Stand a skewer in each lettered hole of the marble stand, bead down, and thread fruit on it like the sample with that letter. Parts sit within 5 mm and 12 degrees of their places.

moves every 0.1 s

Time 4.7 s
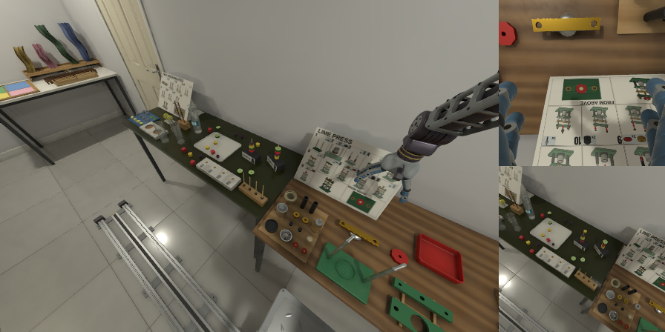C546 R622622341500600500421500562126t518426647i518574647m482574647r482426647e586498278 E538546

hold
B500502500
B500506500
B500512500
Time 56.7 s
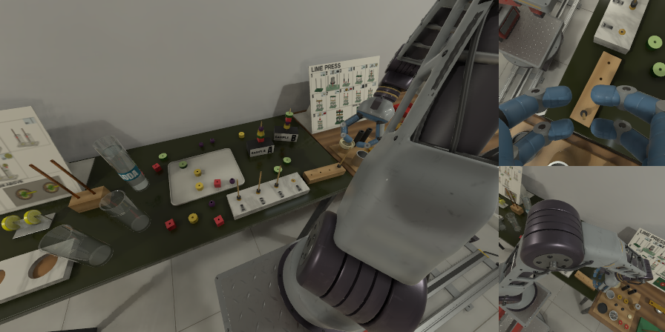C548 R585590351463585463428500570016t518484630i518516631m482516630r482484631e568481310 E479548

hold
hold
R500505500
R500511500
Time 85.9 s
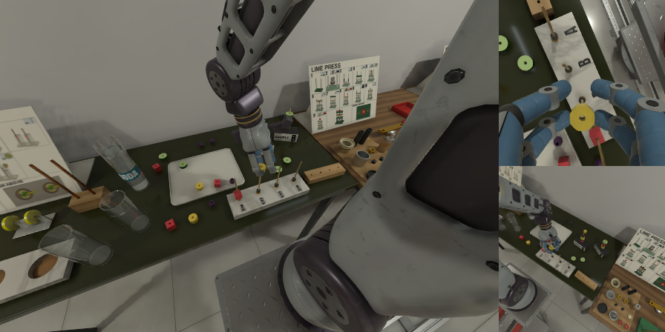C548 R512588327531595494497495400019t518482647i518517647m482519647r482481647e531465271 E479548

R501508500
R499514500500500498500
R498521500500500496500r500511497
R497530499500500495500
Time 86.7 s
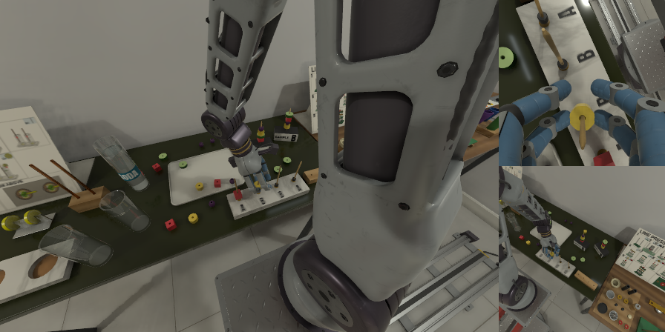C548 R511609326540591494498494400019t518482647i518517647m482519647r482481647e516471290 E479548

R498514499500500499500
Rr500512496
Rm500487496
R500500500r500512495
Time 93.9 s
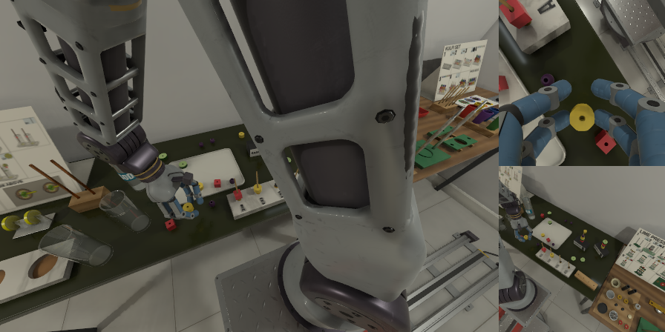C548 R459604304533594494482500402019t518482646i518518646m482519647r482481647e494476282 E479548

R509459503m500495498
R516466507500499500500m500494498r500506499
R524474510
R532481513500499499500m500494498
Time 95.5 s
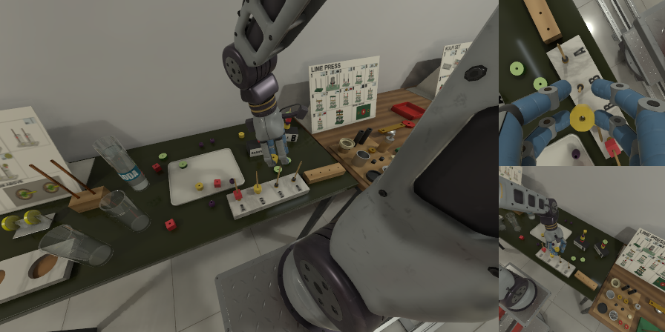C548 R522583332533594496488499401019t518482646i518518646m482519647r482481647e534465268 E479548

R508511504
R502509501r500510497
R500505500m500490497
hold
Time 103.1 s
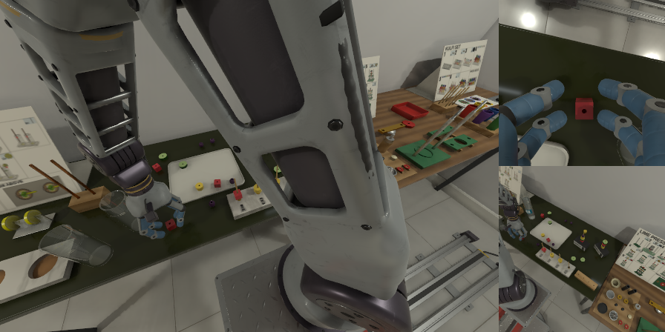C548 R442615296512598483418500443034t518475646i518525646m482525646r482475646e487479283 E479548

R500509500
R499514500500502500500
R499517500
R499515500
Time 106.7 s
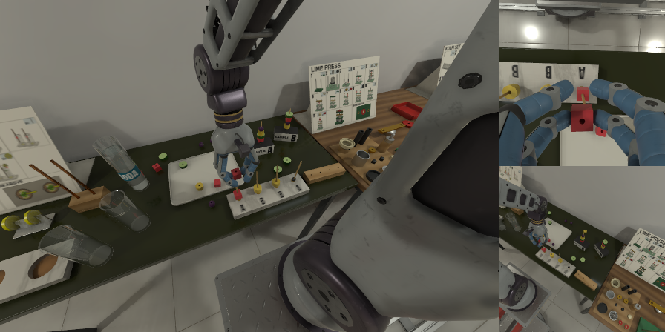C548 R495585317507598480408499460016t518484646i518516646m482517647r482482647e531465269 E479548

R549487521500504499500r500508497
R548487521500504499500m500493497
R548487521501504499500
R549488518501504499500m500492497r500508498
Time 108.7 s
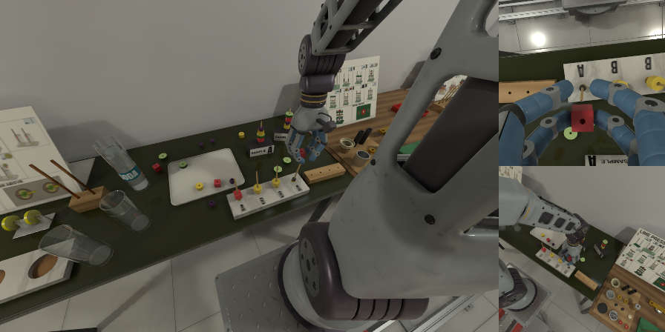C548 R541586336506598480404500472016t518484646i518516646m482517647r482483647e538465275 E479548

Rr500512496
R501500497
R503502492500500501500m500488495
R504503490501500502500m500487495
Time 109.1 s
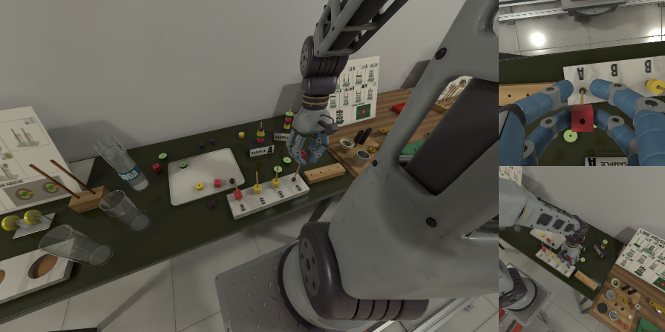C548 R542587335505598480404500472016t518484646i518516646m482517647r482483647e538465274 E479548

R503504493501500502500
R502504497r500513495
R501506500500500501500
R500510500500500500500m500487495
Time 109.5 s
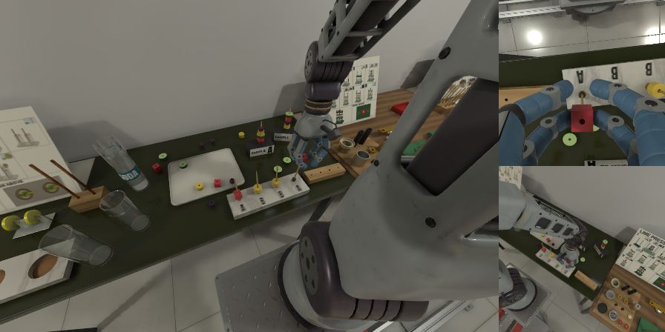C548 R542589333503598481404497472016t518484646i518516646m482517647r482483647e538465273 E479548

R499517500498500497500
R498526502497500495500
R496535503497500495500r500514495
R495538503497500496500
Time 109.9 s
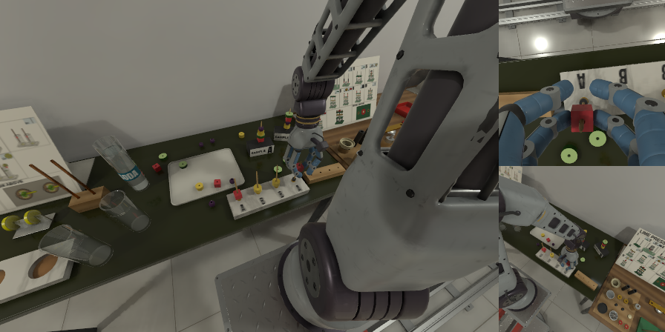C548 R542602333509597477404502472016t518484646i518516646m482517647r482483647e537467286 E479548

R496535503497500496500m500486495
R497527502498500496500
R498518502
R499510502m500486494r500515494
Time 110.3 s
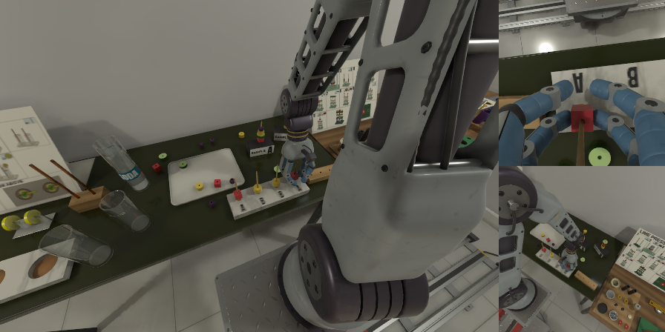C548 R540612334513596474404506472016t518484646i518516646m482517647r482483647e535472300 E479548

hold
hold
hold
Rt500496500i500504500m500489495r500511495
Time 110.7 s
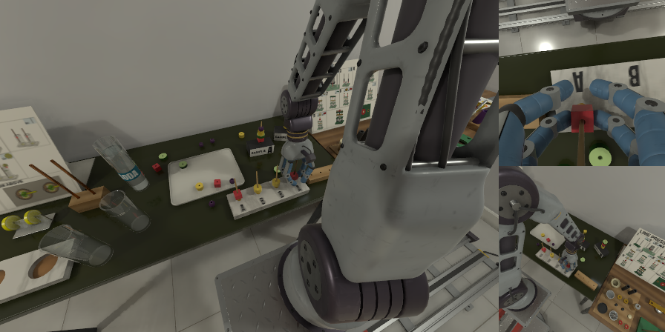C548 R540613335513596475404506472016t518484646i518516646m482517646r482483647e535472301 E479548

Rt500493500i500507500m500493496r500507496
Rt500490500i500510500m500498496r500502496
Rt500490500i500511500m500503497r500497497
Rt500493500m500505499r500495498
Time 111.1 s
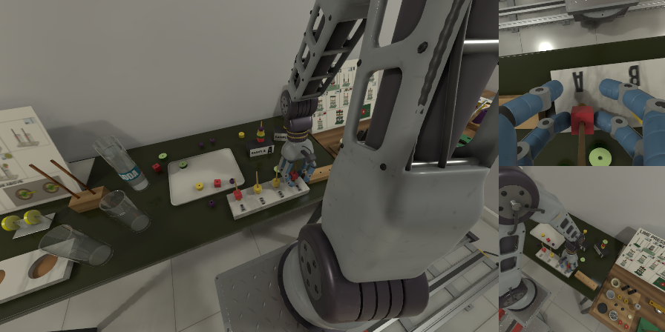C548 R540613335513596475404506472039t518472647i518527647m482519643r482481644e535472301 E479548

Ri500504500m500507500r500493500
Rm500508502r500492502
Rm500507503r500493503
Rm500505502r500495502
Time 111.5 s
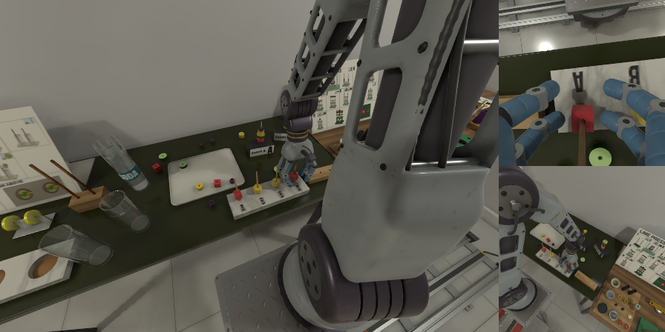C548 R540613335513596475404506472043t518470646i518529647m482527645r482473645e535472301 E479548

Rm500503501
Rr500498501
hold
hold
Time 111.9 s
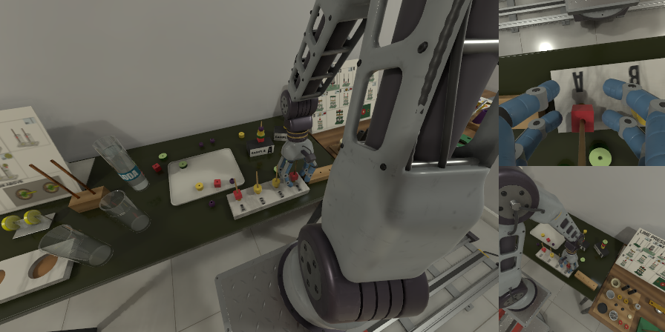C548 R540613335513596475404506472043t518470646i518529647m482530646r482470647e535472301 E479548

R500493499503500504500
R500484498506500508500
R500469498
R500459499501500502500
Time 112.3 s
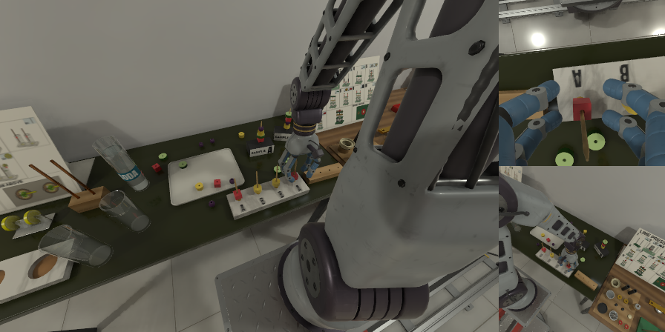C548 R540603334506598480404500472043t518470646i518529647m482530646r482470647e537468290 E479548

R499453501499499500500
R498455506497498500500
R494467513496498499500
R490481520496498499500
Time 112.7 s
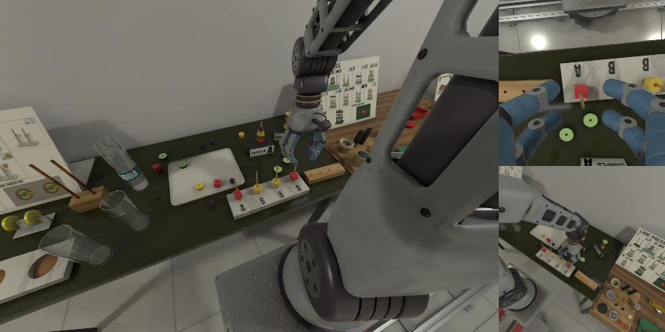C548 R539587338507597477405500470043t518470646i518529647m482530646r482470647e537466278 E479548

R485498525496498499500
R482512527496498499500
R483526526496497498500
R487535522496497498500
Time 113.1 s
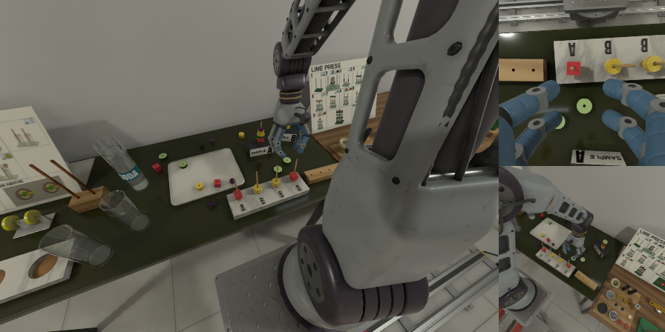C548 R532593349511595471406500466043t518470646i518529647m482530646r482470647e534470294 E479548

R492543514496497499500
R497546507497498499500
R499541503
R500533502
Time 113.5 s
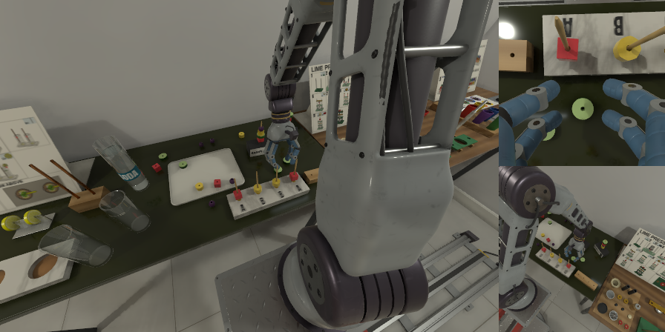C548 R530611352513594468407500464043t518470646i518529647m482530646r482470647e531478312 E479548

R500521501
R500513501
hold
R501502500
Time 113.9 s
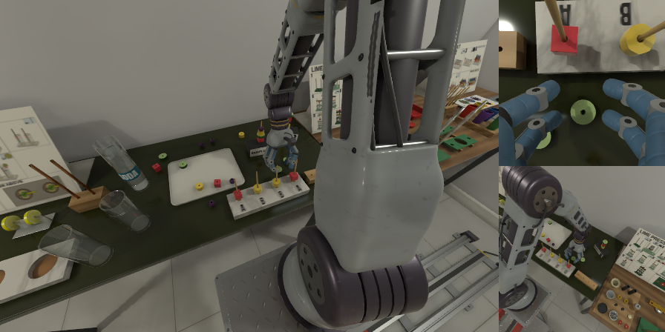C548 R530616352512594468407500464043t518470646i518529647m482530646r482470647e530481317 E479548

hold
R500500501
hold
R500503500
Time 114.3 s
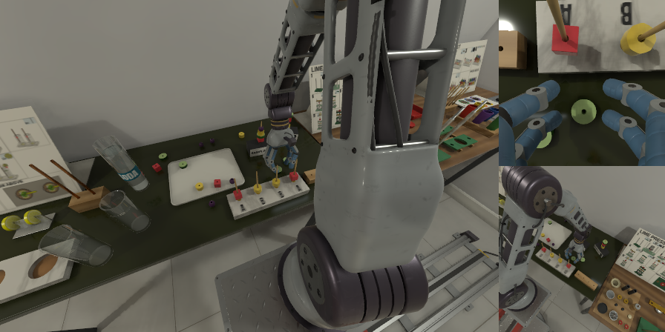C548 R531616352512594468407500464043t518470646i518529647m482530646r482470647e530481317 E479548

R500508499
R500512500
R501514500
R501512500
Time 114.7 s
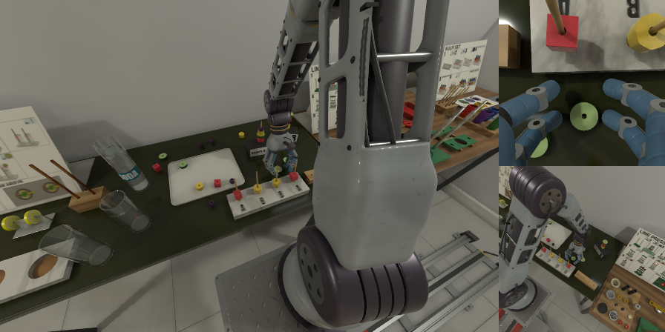C548 R531621352512594468407500464043t518470646i518529647m482530646r482470647e530483321 E479548

R500508500
hold
hold
hold
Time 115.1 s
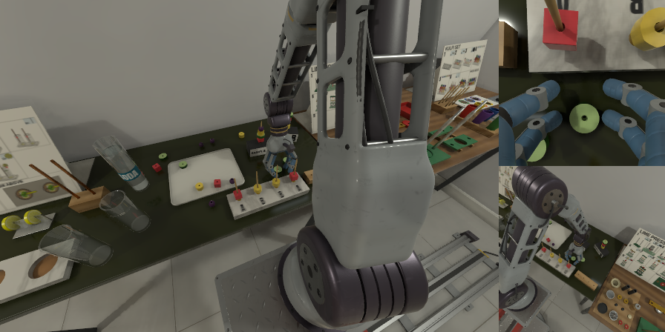C548 R531623352513594468407500464043t518470646i518529647m482530646r482470647e529484322 E479548

Rr500501500
hold
hold
Rt500503500i500497500m500497500r500504500
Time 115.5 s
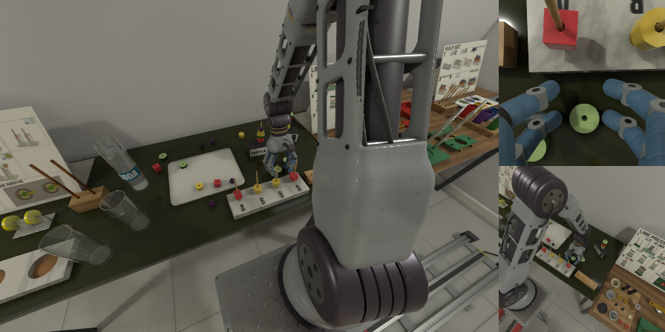C548 R531623352513594468407500464043t518470646i518529647m482530646r482470647e529484322 E479548

Rt500505500i500495500m500496500r500505500
Ri500495500m500496500r500505500
R500501500t500505500i500495500m500496500r500505500
Rt500505500i500495500m500496500r500505500
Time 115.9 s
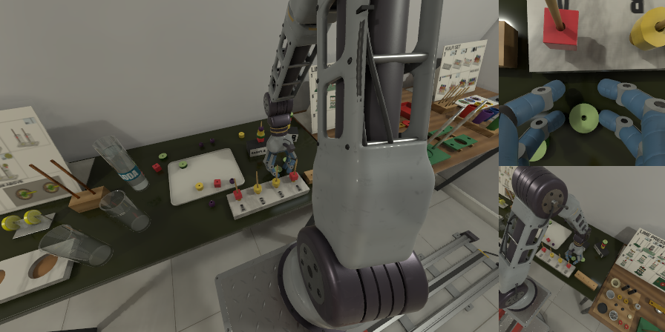C548 R531623352513594468407501464031t518477646i518523647m482525646r482473647e529484322 E479548

Rm500496500r500505500
Rm500496500r500505500
Rt500501500i500498500m500499500r500503500
R500498500t500505499i500493498m500494499r500508498
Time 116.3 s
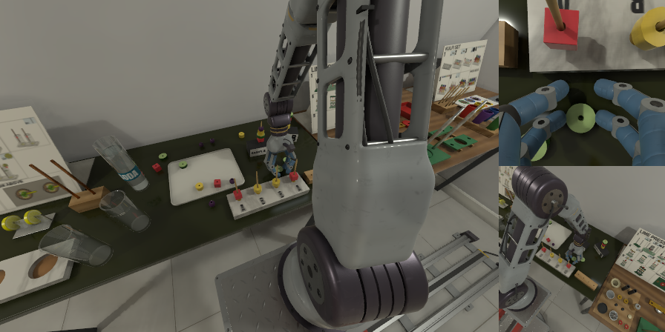C548 R531623352513594469407501464024t518480646i518520646m482522646r482475647e529484322 E479548

R500492500
R500480500t500499501i500502501m500499501r500503500
R500468501t500496501r500503500
R498461500m500498500
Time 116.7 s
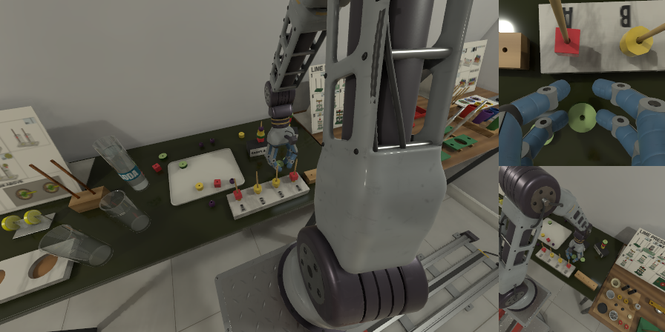C548 R531615352512594469407500464022t518481647i518519647m482523647r482477647e530480316 E479548

R493458497i500502500r500504500
R487461491
R482467486m500496499
R476473481r500504499
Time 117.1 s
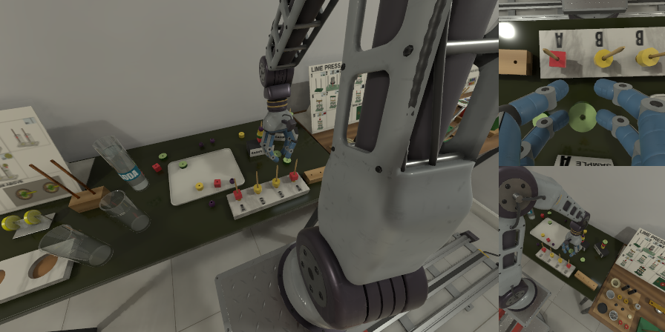C548 R524597348512594469407501464025t518479647i518521647m482523647r482478648e530473302 E479548

R470478476r500505499
R465482473m500495498r500505498
R462484472
R461485471m500494498r500505498
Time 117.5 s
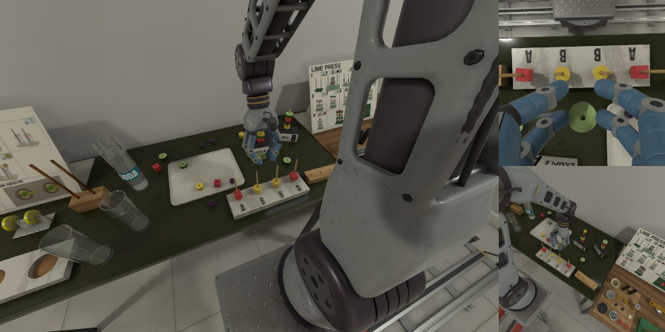C548 R509589336513594469407501464025t518479647i518521647m482522647r482478647e527469290 E479548

R461485470
R463486472r500506498
R466487476m500494498
R472493481m500493498
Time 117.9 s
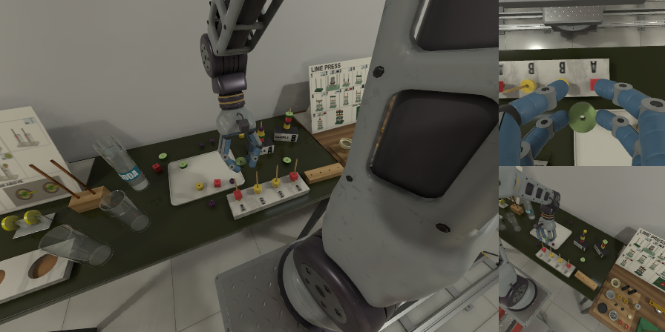C548 R494583325513594469407501464025t518479647i518521647m482522647r482478647e525467281 E479548

R480502485r500506498
R488508490
R494509495m500493498r500507498
R498507499m500492498
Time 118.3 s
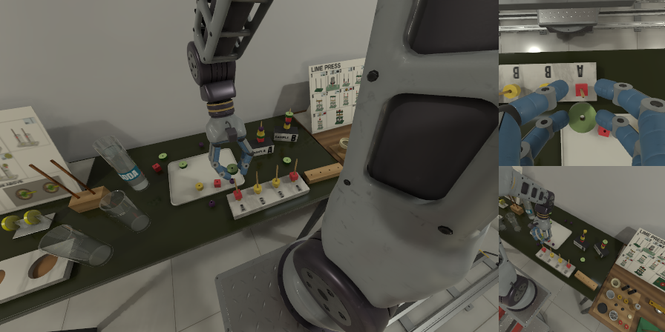C548 R489586321513594468407501464025t518479647i518521647m482522647r482478647e523467281 E479548

R499504500
hold
R500500500m500492498r500508498
hold
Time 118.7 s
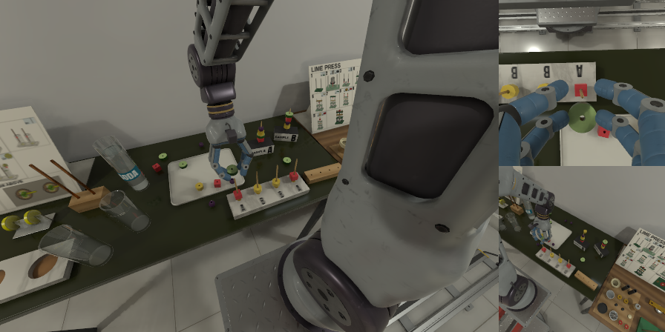C548 R489586321512594468407500464025t518479647i518521647m482522647r482478647e523467282 E479548

Rm500491498
hold
hold
R502501494498500499500r500509498
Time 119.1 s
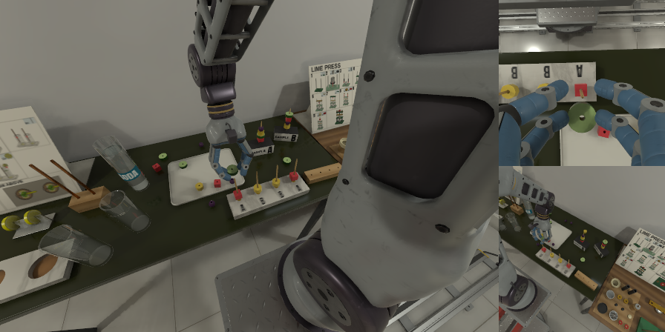C548 R489586321512594468407500464025t518479647i518521647m482521647r482478647e523467282 E479548

R504502489497500497500
R503503490497500497500m500491497
R502503493497500497500r500510497
R501505497m500490497
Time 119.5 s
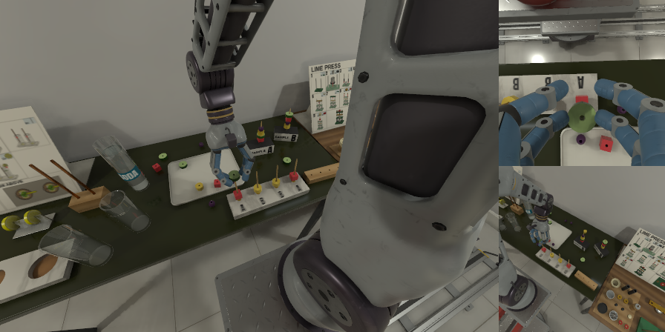C548 R490588317517592464407503464025t518479647i518521647m482521647r482478647e522468282 E479548

R500506500
R501510500
R501515499500500499500r500511497
R501522499
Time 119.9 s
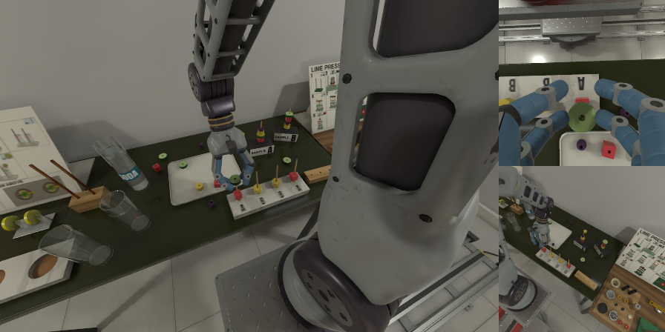C548 R491593317517592464407504464025t518479647i518521647m482521647r482478647e520469285 E479548

R502527499
R503528498m500490497
R502524498
R501517499501500500500r500512496
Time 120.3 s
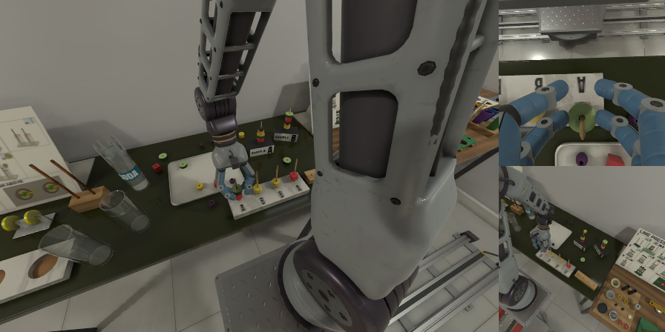C548 R492604316518591464407504464025t518479647i518521647m482521647r482478647e515472292 E479548

R501510499
R501505500m500489497
R500502500
Rr500512496
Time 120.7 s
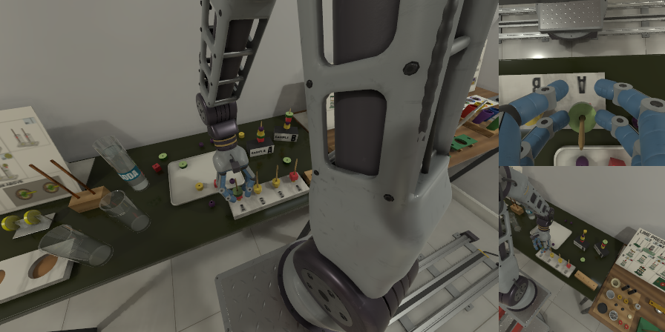C548 R492606316518592464407504464025t518479647i518521647m482521647r482479647e514472294 E479548

hold
hold
Rt500496500i500504500m500493497r500508497
Rt500492500i500507500m500497497r500503497
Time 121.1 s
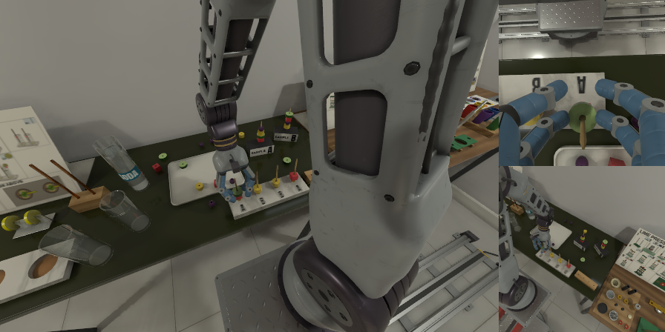C548 R492606316518592464407504464030t518477647i518523647m482522647r482479646e514472294 E479548

Ri500507500m500499497r500502497
Rm500499498r500501498
Rt500499500m500500499r500500499
Rm500501500r500499500
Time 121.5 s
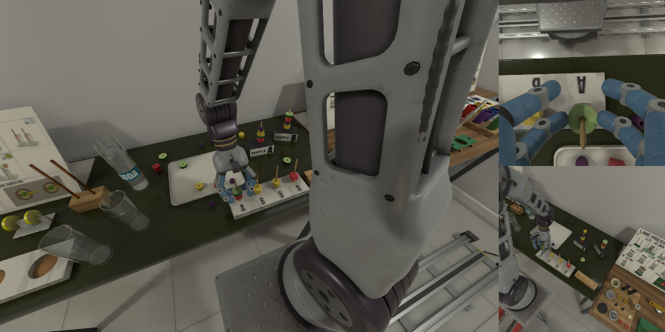C548 R492606316518592464407504464041t518472647i518528647m482523645r482478645e514472294 E479548

Rm500502500r500498501
Rm500502501r500497501
Rm500503501r500496501
Rm500503501r500496501
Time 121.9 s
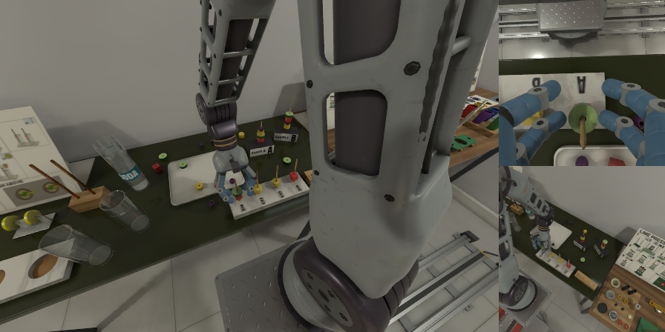C548 R492606316518592464407504464041t518472647i518528647m482526646r482474646e514472294 E479548

Rm500503501
R500496500501500502500
R501490500504500505500
R501477500504500505500
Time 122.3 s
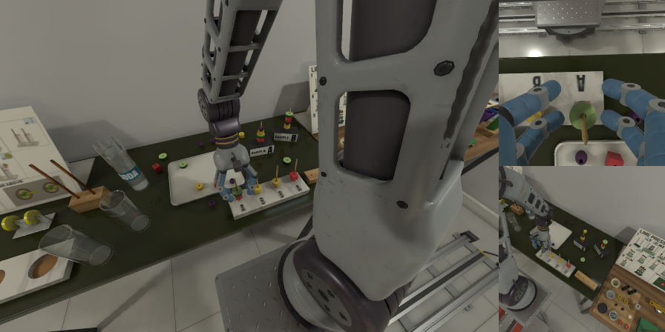C548 R492603316514594467407501464041t518472647i518528647m482528646r482472646e516471290 E479548

R500464500
R499458500500500501500
R498458499
R493466499500499500500
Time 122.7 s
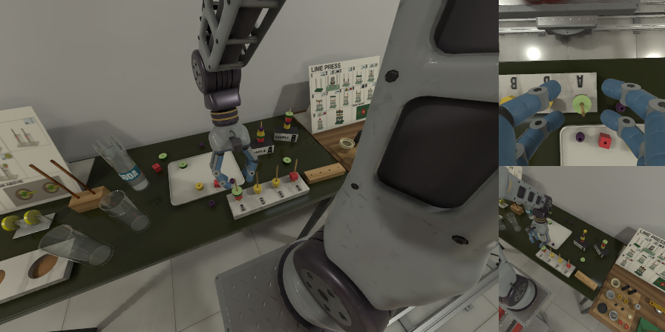C548 R491586316512594468407500464041t518472647i518528647m482528646r482472646e525466278 E479548

R487477498500497500500
R479496497499497500500
R472515497499497500500
R469531497499496500500
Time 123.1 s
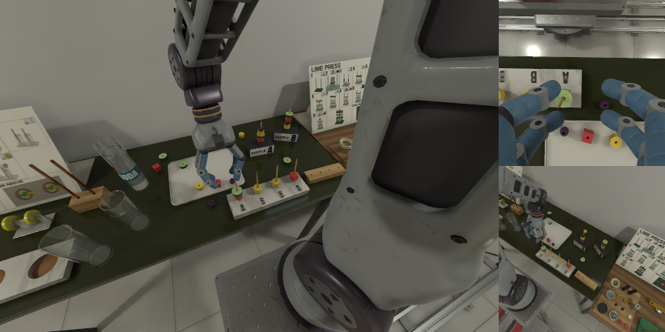C548 R483585315513594468408500460041t518472647i518528647m482528646r482472646e522467279 E479548

R468539496500496500500
R472544496500496500500
R480546497500496500500
R488541498500497501500
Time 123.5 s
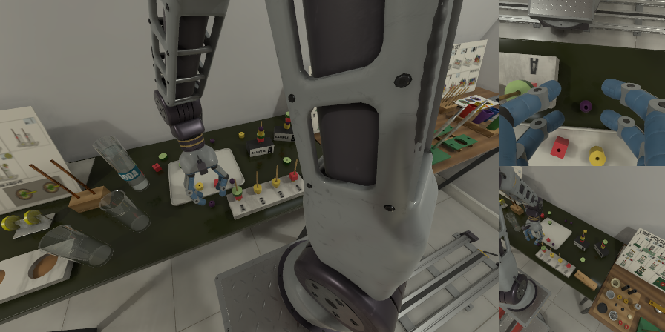C548 R471603314516594469411500454041t518472647i518528647m482528646r482472646e506473290 E479548

R495533499501498501500
R499522500
R501514501500499501500
R501507500
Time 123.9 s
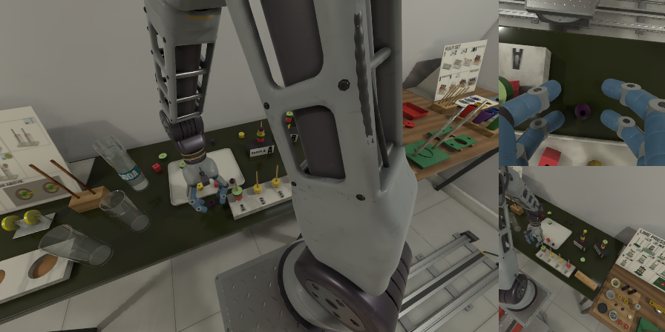C548 R470614314516594469412500452041t518472647i518528647m482528646r482472646e500478296 E479548

hold
R500500500
hold
hold
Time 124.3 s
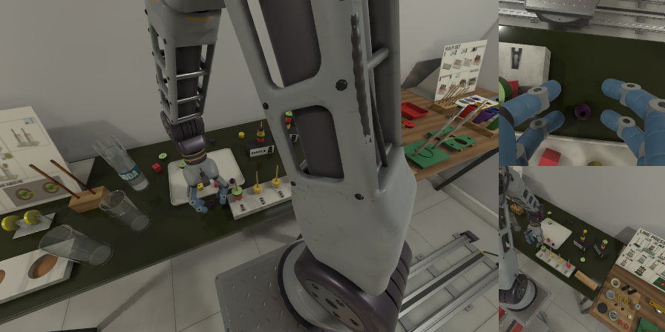C548 R470615314516594470412499452041t518472647i518528647m482528646r482472646e499478296 E479548

R500503500
R500508500
R500513501
R499517501
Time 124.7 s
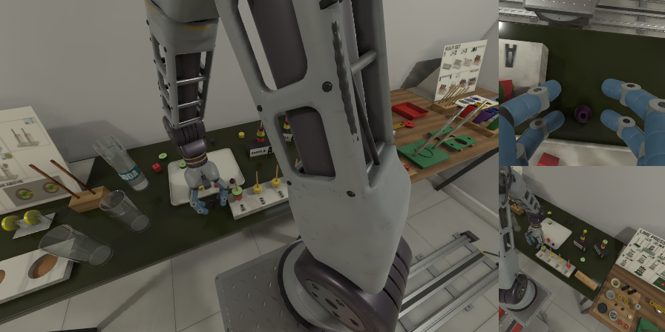C548 R470618314516594470412499452041t518472647i518528647m482528646r482472646e498479298 E479548

R499515500
R499510500
R500505500
hold
